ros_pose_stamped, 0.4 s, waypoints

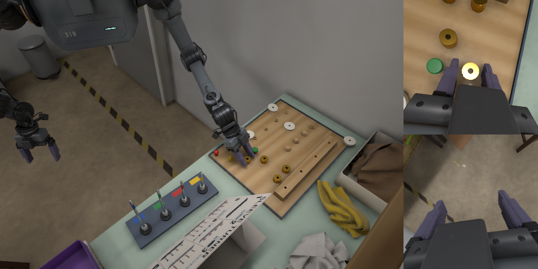R 303 -301 832, 25 -5 -97, -18 -98 0, 94. L 479 468 779, 51 36 -78, 57 -82 0, 43. Base. Camera 996 168 1632, -62 14 -77, 25 97 -2
right_pose: {position: {x: 0.3029, y: -0.3010, z: 0.8315}, orientation: {x: 0.988, y: -0.087, z: 0.128, w: 0.012}}
right_gripper: {position: 0.0940}
left_pose: {position: {x: 0.4787, y: 0.4678, z: 0.7785}, orientation: {x: -0.900, y: -0.283, z: -0.317, w: 0.100}}
left_gripper: {position: 0.0429}
base: {forward: 0.0000, left: 0.0000, turn_left: 0.000}

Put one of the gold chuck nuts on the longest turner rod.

left_pose: {position: {x: 0.4790, y: 0.4677, z: 0.7786}, orientation: {x: -0.900, y: -0.283, z: -0.318, w: 0.100}}
left_gripper: {position: 0.0029}
